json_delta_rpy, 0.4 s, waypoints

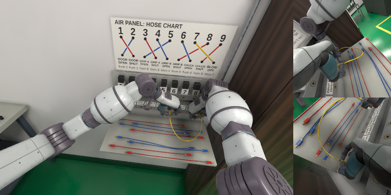R 962 -140 102, 40 -36 -84, -23 85 -47, 0, tips 26 45 133, 30 71 136, 9 56 79. L 807 17 172, 22 -2 -97, -49 86 -13, 0, tips 24 -44 134, 27 -72 135, 9 -56 80. Base. Camera 276 -102 708, 70 35 -63, 48 -88 4

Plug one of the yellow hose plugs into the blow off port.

{"right": {"position": {"x": 5.1, "y": 7.5, "z": 6.4}, "rotation": {"roll": 2.9, "pitch": -6.9, "yaw": 4.0}, "thumb": {"thumb_x": 1.0, "thumb_y": 16.8, "thumb_z": -8.3}, "index": {"index_x": -0.2, "index_y": -16.2, "index_z": -10.1}, "middle": {"middle_x": 0.2, "middle_y": 0.3, "middle_z": -0.1}}, "left": {"position": {"x": 0.2, "y": 0.2, "z": -0.6}, "thumb": {"thumb_x": 0.1, "thumb_y": -3.3, "thumb_z": -1.1}, "index": {"index_x": 0.7, "index_y": 4.0, "index_z": -2.2}, "middle": {"middle_x": 0.0, "middle_y": 0.0, "middle_z": 0.1}}, "base": {"forward": 0.1, "left": 0.1, "turn_left": 0.0}}
